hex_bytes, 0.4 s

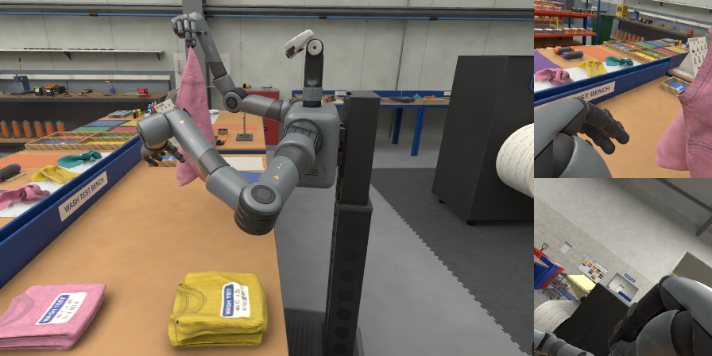R -262 -37 1225, 19 74 -64, 21 -67 -71, 0, tips 19 48 121, 24 55 125, 6 49 121, -14 43 56. L -306 303 1006, 34 71 62, 88 -1 -48, 72, tips 16 -3 124, 28 -91 125, 6 -91 124, -17 -91 121. Base. Camera 606, 0 35 94, 100 -1 0

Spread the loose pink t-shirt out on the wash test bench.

800800800800800800FFF800800800800800800800800800800800800800800800800800800409800800800800800800800800800800800800800800800
